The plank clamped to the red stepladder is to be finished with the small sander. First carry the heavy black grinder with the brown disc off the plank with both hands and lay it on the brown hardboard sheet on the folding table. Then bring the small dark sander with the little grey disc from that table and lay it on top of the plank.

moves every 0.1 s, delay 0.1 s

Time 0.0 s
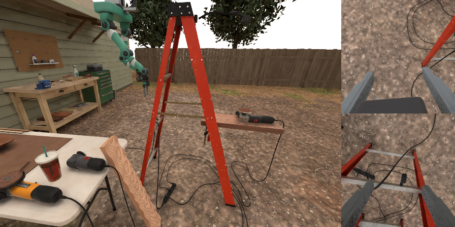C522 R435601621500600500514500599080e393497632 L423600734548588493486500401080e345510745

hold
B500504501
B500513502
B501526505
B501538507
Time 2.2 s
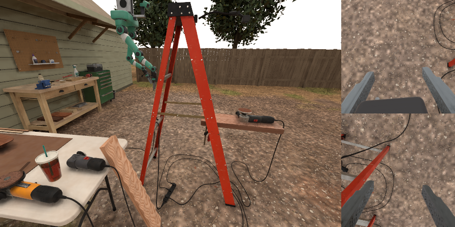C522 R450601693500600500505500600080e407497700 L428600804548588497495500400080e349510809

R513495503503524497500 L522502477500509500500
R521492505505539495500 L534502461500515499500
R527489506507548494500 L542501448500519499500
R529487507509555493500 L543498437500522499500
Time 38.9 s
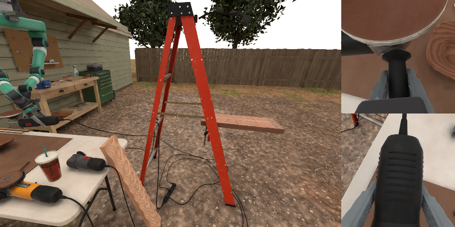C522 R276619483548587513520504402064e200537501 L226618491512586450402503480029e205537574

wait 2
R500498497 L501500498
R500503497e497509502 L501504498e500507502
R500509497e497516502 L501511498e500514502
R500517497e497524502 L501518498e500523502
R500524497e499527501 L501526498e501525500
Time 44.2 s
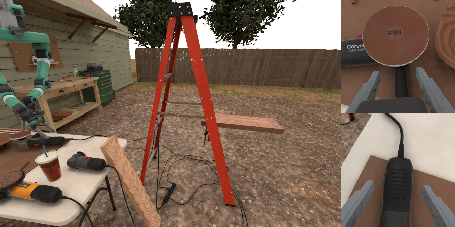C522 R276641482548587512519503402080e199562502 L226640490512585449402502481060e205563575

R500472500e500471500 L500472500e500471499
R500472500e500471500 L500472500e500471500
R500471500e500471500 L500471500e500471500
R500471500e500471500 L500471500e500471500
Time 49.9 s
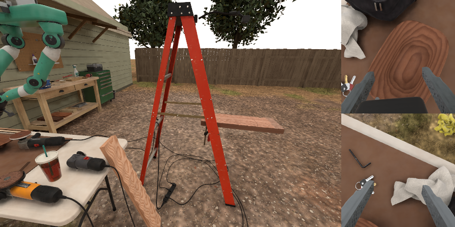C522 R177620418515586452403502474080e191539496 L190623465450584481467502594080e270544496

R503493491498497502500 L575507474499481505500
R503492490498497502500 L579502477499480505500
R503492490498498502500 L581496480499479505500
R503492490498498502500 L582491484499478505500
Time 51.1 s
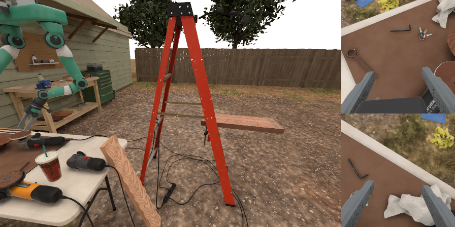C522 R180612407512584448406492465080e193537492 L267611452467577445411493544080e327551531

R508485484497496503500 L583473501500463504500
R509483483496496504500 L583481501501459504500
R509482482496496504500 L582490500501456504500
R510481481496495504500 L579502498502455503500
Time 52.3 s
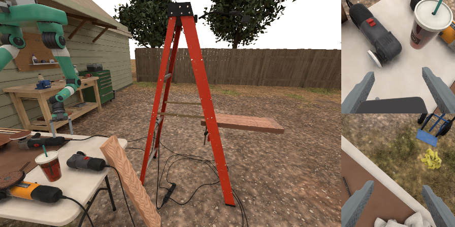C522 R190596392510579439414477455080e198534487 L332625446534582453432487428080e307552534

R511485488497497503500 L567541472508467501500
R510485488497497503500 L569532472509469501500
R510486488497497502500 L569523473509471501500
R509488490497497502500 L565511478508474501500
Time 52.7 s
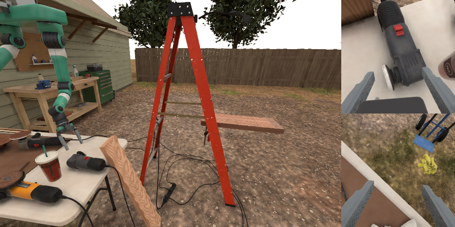C522 R193591388510577437416472453080e200533486 L352638438546585474461493408080e308556508

R508490492 L556503483507478501500
R505493495 L538498490505485501500
R502496498499499501500 L521498494
hold
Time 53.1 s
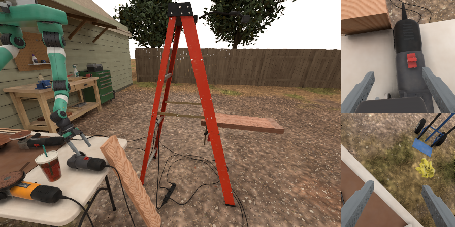C522 R195588386510576435417470452080e201532485 L369640433548587491483500401080e319550483

hold
R500500500
hold
L501499499
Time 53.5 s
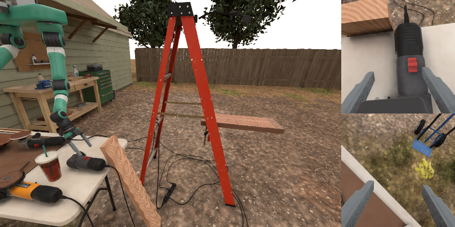C522 R195588386510575435418469452080e201533485 L370640432548587492484500401080e320550482

L506494492500501500500
L511489483
L515485477500501500500
L515485476500501500500
L511489483
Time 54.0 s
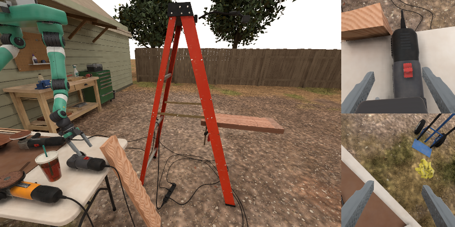C522 R195588386510575435418469452080e201532485 L372637429548587492483500401080e322548478

hold
L503497496
hold
hold
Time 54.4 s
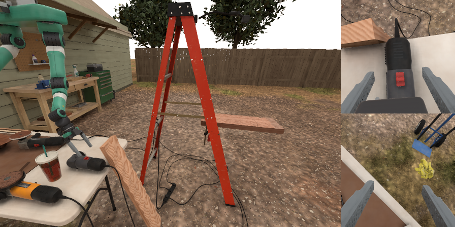C522 R195588386510575435418469452080e201533485 L375635424548587492482500402080e324545474

hold
hold
R500504500e500503499 L500504500e500505502
R500511500e500510499 L500511500e500512502
R500520500e500519499 L500520500e500520501
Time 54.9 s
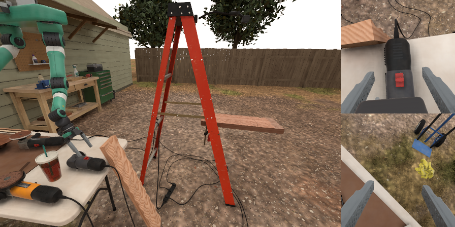C522 R195589386510575435418469452080e201533485 L375635424548587491482500402080e324545474

R500528500e500524499 L500529500e502524497
R500534500e500527499 L500534500e503524493
R500535500e500527499 L500535500e503524493
R500532500e500528499 L500532500e502526496
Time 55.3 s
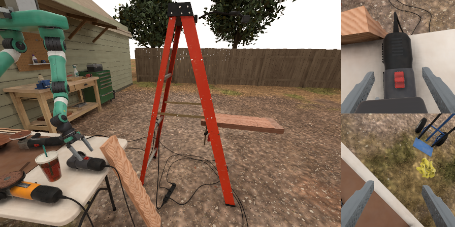C522 R195598386510575435418469452080e201539484 L375644424548587491482500402080e325551473

R500529500e500528500 L500529500e500529500
R500528500e500528500 L500529500e500529501
R500528500e500528500 L500529500e500530501
R500529500e500529500 L500529500e500530501
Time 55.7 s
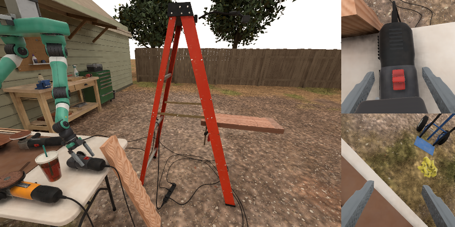C522 R195607386510575435418469452080e201548484 L375653424548587491482500402080e325560472

R500527500e500529500 L500527499e499531503
R500523500e500530501 L500523500e497535508
R500515500e500522501 L500516500e497527508
R500508500 L500508500
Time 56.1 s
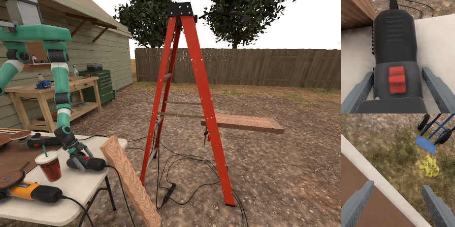C522 R195616386510575435418469452080e201560485 L375662424548587491482500402080e325572474

hold
hold
hold
hold
hold
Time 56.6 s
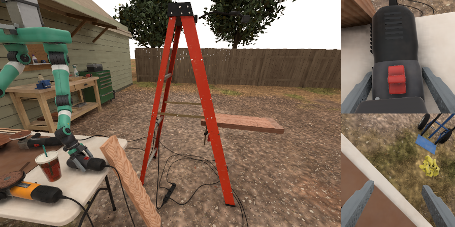C522 R195616386510575435418469452080e201561485 L375663424548587491482500402080e324573474

L500500500500500500460
L500500500500500500460
L500500500500500500460
L500500500500500500460
L500500499500501500490
L500500499500501500490
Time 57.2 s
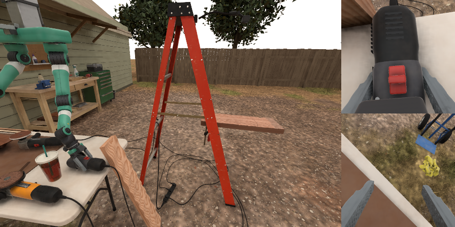C522 R195617386510575435418469452080e201561485 L375663424548587492482501402069e324573474

L500500499500501500490
hold
hold
L500500499499500500500
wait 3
R500499500
R500496500e500495500 L500496499e500496501
R500490500e500489500 L500490499e500490501
R500483500e500481499 L500482499e500482501
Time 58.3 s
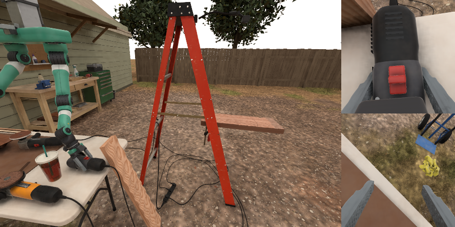C522 R195615386510575435418469452080e201560485 L375662425548587491482500402068e325572474

R500475499e500475500 L501472498e499478503
R501468499e500473500 L501464498e497477506
R501465499e500472500 L500458498e495478510
R501467500e500471500 L500460499e496476509
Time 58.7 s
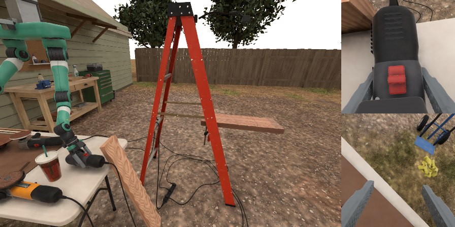C522 R195608386510575435418469452080e201554485 L375655425548587491482500402068e324567475

R501469500e500471500 L500463499e497474505
R501471499e500470500 L501467499e499472502
R501471499e500471500 L501467499e499472501
R501472499e500471500 L500469499e500471500
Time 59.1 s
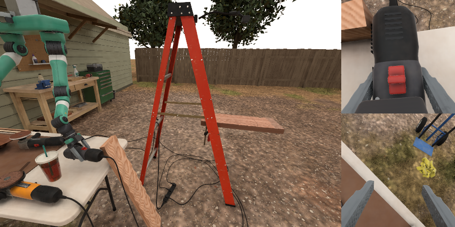C522 R195598386510575435418469452080e201545485 L375644425548587491482500402068e323559477

R501470499e500471500 L500467499e499471501
R501471500e500470500 L500468498e500471500
R501471500e500470500 L501468498e500470500
R501470500e500470500 L501467499e500471501
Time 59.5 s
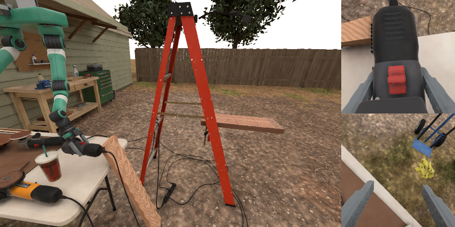C522 R195589386510575435418469452080e201536485 L375635425548587491482500402068e323550477

R500470499e500470500 L501467499e499471501
R500471499e500470499 L500468499e499471501
R500472499e499470499 L500469499e500471500
R501475499e500470499 L500472499e501469497
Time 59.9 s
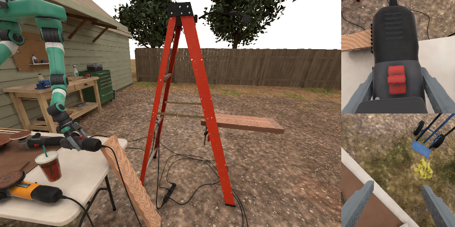C522 R195580386510575435418469452080e201527485 L375626425548587491482500402068e323541477

R501481499e500474499 L501478498e502472495
R501489500e500483499 Le503479492
R501495500e500492500 L500492499
hold
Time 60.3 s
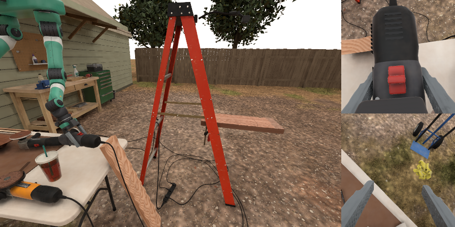C522 R195574386510575435418469452080e201518485 L375620425548587491482500402068e324531475

hold
hold
hold
hold
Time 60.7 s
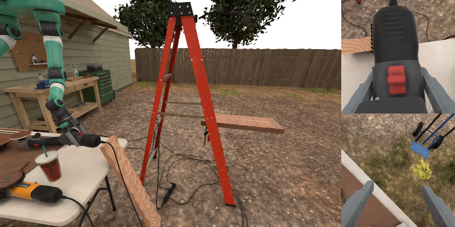C522 R195574386510575435418469452080e201518485 L375620425548587491482500402068e324531475

hold
B500501500
B499505500
B499511500
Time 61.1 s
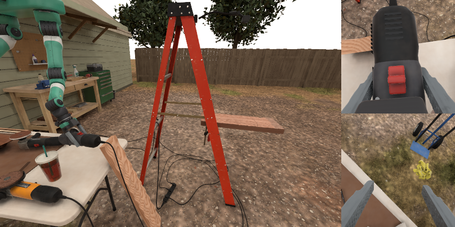C522 R195574386510575435418469452080e201518485 L375620425548587491482500402068e324531475

L502496498 B498518500
B497524501
B496529501
B495534501
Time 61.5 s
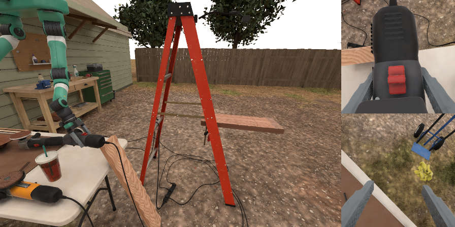C522 R204574384510575435418469452080e208518483 L383620423548587491482500402068e331531474

B493540501
B492545501
B492549501
B491553501
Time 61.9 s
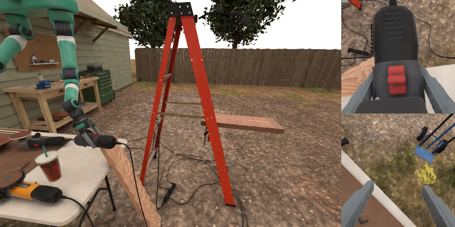C522 R222574382510575435418469451080e225518481 L402620422548587491483500402068e348531472

B490558501
B490561501
B490564501
B489567502
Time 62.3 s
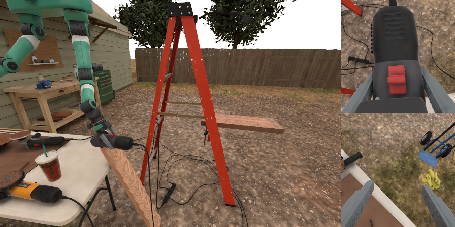C522 R247574379510575435418469451080e249518478 L427620419548587491483500401068e372531469

B489570502
B489572502
B489573501
B488574501
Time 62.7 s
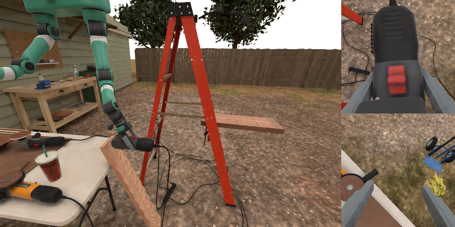C522 R278574374511575435418469451080e279518474 L458620415548587492484500401068e402531466

B488574502
B488574502
B489573502
B489573501
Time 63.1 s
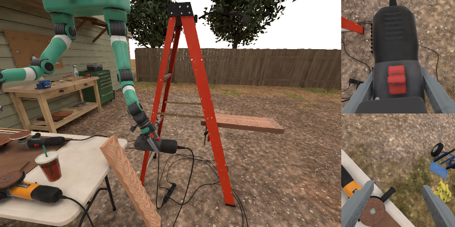C522 R311574370511575435419469450080e311518470 L490620412548587492484500401068e434531462

B489571501
B490569501
B490567502
B491564502
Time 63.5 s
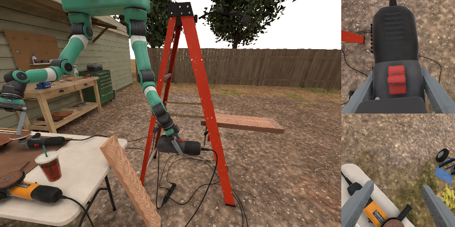C522 R342574366511575435419469450080e342518466 L521620409548587492484500401068e465531459

L501497499 B491560502
B492556501
B492553501
B493548501
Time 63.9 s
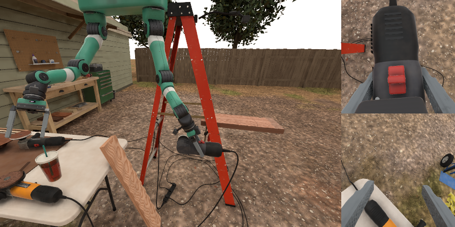C522 R371574362512575435419469450080e374518461 L550620406548587492485500401068e497531455

B494543501
B495538501
B495533501
B496528500
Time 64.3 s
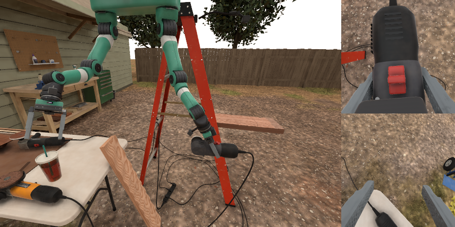C522 R388574360512575435419469450080e391518459 L567620404548587492485500401068e514531453

B497522500
B498516500
B499510501
hold
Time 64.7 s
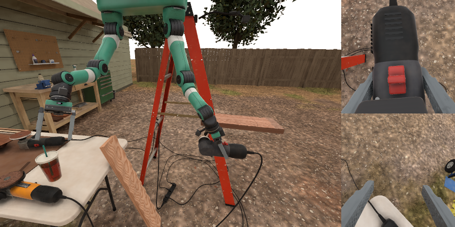C522 R396574359512575435419469449080e399518458 L575620403548587492485500401068e522531452

B499503503
B499506507
B498512514
B498518520
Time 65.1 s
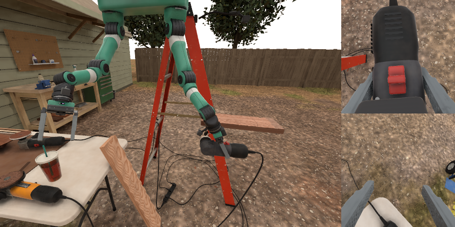C522 R399574358513575436420469448080e400518458 L577620405548587493487500401068e524531453

B497524525
B497530530
B497535536
B498539540
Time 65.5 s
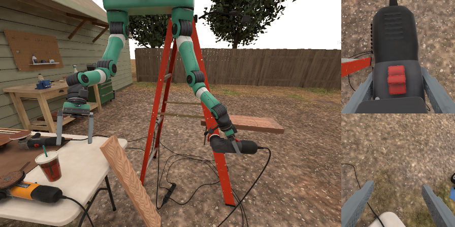C522 R421574353518575437424469442080e413518452 L595620413549587497495500400068e536531456

B499544544
B500549547
B502554550
B504558553
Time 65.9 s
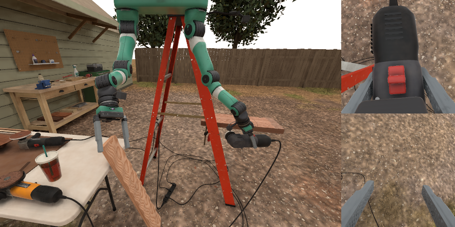C522 R461574345526575440433469432080e438518443 L625620429549587503508500400068e559531463

B507561555
B510563556
B513565557
B515566557
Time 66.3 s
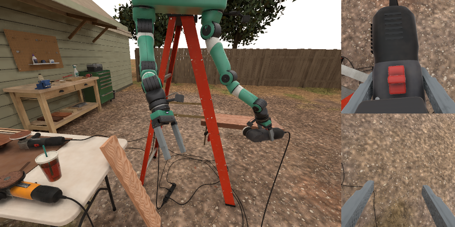C522 R519574339537575446447469421080e482518430 L665620451547587512526500403068e597531475

L502497499501500500500 B518566557
L501497499 B521565555
B524562554
B526559551
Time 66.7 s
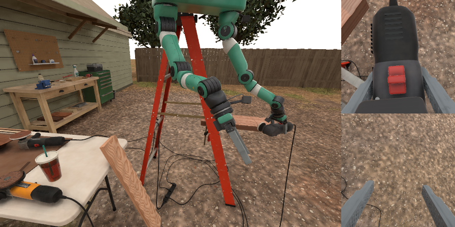C522 R567574338544576452459469414080e512518424 L695620470545587519540500408068e621531482

B527555549
B526551545
B526546541
L500497500 B524540537
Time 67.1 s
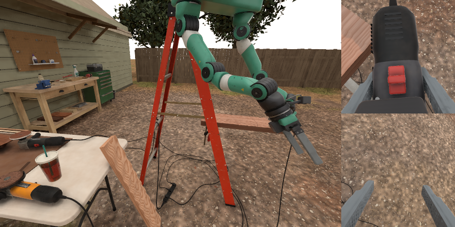C522 R614574339551575458471469409080e548518417 L722620488541587526553500415068e648531491

B522534532
B520528527
B517522522
B513516516
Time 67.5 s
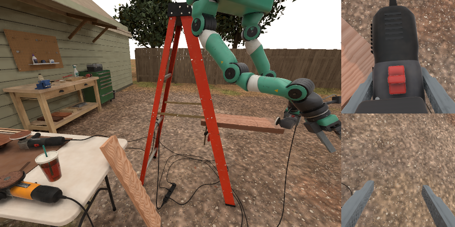C522 R646574342555575464480469407080e577518413 L739620501539587530561500421068e667531497

B508510510
B503505504
hold
hold
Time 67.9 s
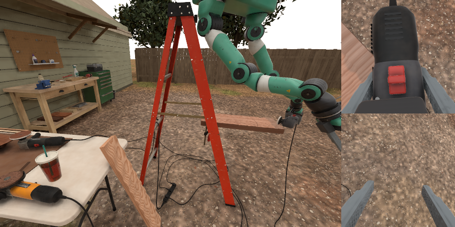C522 R652574343555575465482469407080e582518412 L742620503538587530562500422068e671531498

hold
hold
hold
L500496500
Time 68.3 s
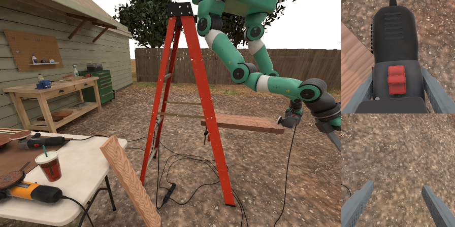C522 R652574343555575465482469407080e582518412 L741620503538587530562500422068e670531498

hold
hold
hold
hold
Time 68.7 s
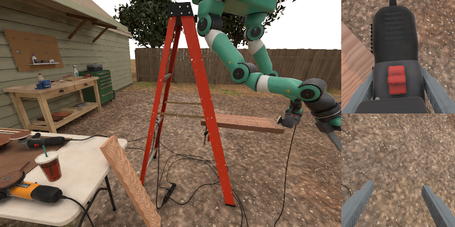C522 R652574343555575465482469407080e582518412 L741619504538587530562500422068e670531498

hold
hold
hold
hold
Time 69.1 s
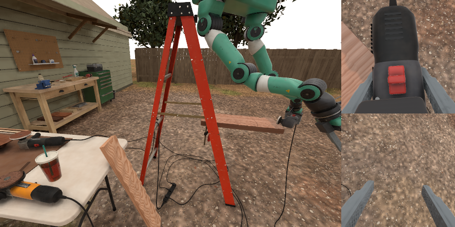C522 R652574343555575465482469407080e582518412 L741619504538587530562500422068e670531498

L494503512499505504500
L485510526497509507500
L475517542496514511500
L470519550495517512500
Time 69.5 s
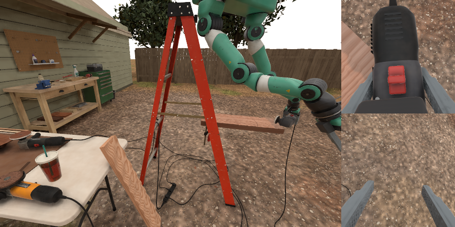C522 R652574342555575465482469407080e582518412 L739622508535590527557502418068e668532501

L468518552495519511500
L467516552495520508500
L466512549495521504500
L466509546496522500500
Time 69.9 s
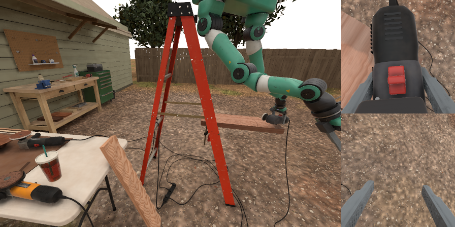C522 R652574343555575465482469406080e582518412 L728628524529595514539501408068e661536510

L468504544498522495500
L469500542500521492500
L472496540502520489500
L476495536504518488500
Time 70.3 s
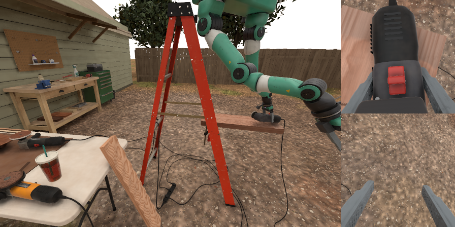C522 R652574343555575465482470406080e582518412 L718631537536593502515496401068e650539516

L481501530505515488500
L486508524505511490500
L490515516
L495517509
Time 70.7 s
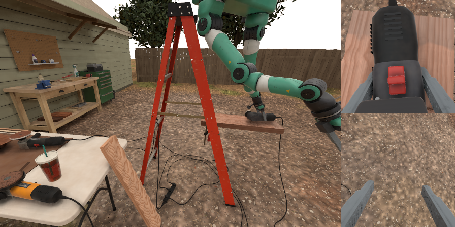C522 R652574343555575465482469407080e582518412 L712632546548588499499499400068e644540518

L498513505
hold
hold
L499499500500501499500
